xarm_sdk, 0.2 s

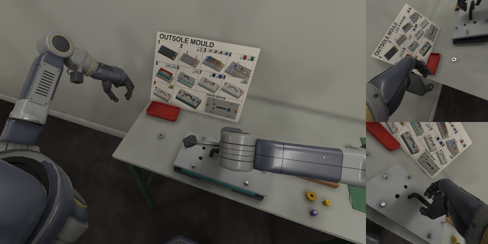R 429 3 101, 4 -8 -100, 99 11 3, 34, tips 15 22 125, 21 71 125, 4 71 125, -13 72 122, -28 74 109. L 486 402 163, 0 0 -100, -71 71 0, 24, tips 15 -27 125, 23 -66 125, 7 -66 125, -10 -40 66, -21 -39 59. Base. Camera 106 28 607, 60 22 -77, 34 -94 0
right.set_servo_cartesian([429.2, 2.8, 100.8, 178.2, 4.8, 96.3])
right.set_gripper_position(299)
right.move_thumb(14.6, 22.5, 124.8)
right.move_index(21.0, 71.3, 125.1)
right.move_middle(4.2, 71.2, 125.2)
right.move_ring(-12.9, 71.7, 121.6)
right.move_little(-27.6, 73.8, 108.8)
left.set_servo_cartesian([485.7, 401.5, 162.9, -179.8, -0.2, -135.1])
left.set_gripper_position(210)
left.move_thumb(14.9, -27.3, 124.9)
left.move_index(23.3, -65.9, 125.5)
left.move_middle(6.5, -66.2, 125.1)
left.move_ring(-9.7, -39.8, 65.8)
left.move_little(-21.0, -39.4, 59.4)
base.move(0.0, 0.0, 0.0)

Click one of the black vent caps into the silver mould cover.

right.set_servo_cartesian([431.8, -4.7, 121.8, 177.9, 4.5, 97.8])
right.set_gripper_position(298)
right.move_thumb(14.7, 21.8, 124.2)
right.move_index(21.1, 71.2, 125.1)
right.move_middle(4.1, 70.5, 125.0)
right.move_ring(-12.8, 71.3, 121.5)
right.move_little(-27.5, 73.8, 108.8)
left.set_servo_cartesian([485.6, 401.6, 163.0, -179.8, -0.2, -135.1])
left.set_gripper_position(212)
left.move_thumb(15.2, -26.6, 124.8)
left.move_middle(6.5, -66.3, 125.0)
left.move_ring(-9.8, -39.9, 65.9)
left.move_little(-21.5, -39.4, 58.7)
base.move(0.1, 0.1, 0.0)
